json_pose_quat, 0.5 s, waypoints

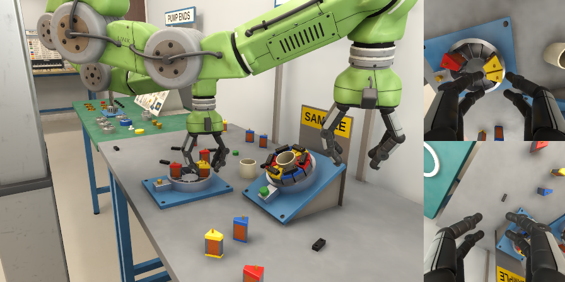R 391 -462 1076, 11 9 -99, -65 76 0, 40, tips 18 -28 147, 18 28 147, -18 28 147, -18 -28 147. L 295 -99 945, -2 -6 -100, 96 -27 -1, 37, tips 18 27 147, 18 -27 147, -18 -26 146, -18 26 146. Base. Camera -62 -785 1263, 46 83 -31, 88 -48 -1
{"right": {"position": [0.391, -0.462, 1.076], "rotation": [0.066, -0.344, 0.936, 0.024], "gripper": 0.040, "thumb": [0.018, -0.028, 0.147], "index": [0.018, 0.028, 0.147], "middle": [-0.018, 0.028, 0.147], "ring": [-0.018, -0.028, 0.147]}, "left": {"position": [0.295, -0.099, 0.945], "rotation": [0.018, 0.798, 0.602, -0.029], "gripper": 0.037, "thumb": [0.018, 0.027, 0.147], "index": [0.018, -0.027, 0.147], "middle": [-0.018, -0.026, 0.146], "ring": [-0.018, 0.026, 0.146]}, "base": [0.000, 0.000, 0.000]}

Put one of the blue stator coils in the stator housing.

{"right": {"position": [0.391, -0.462, 1.077], "gripper": 0.041}, "left": {"position": [0.345, -0.058, 0.999], "rotation": [0.046, 0.708, 0.703, -0.045], "gripper": 0.039, "thumb": [0.018, 0.028, 0.147], "middle": [-0.018, -0.028, 0.146], "ring": [-0.018, 0.028, 0.146]}}
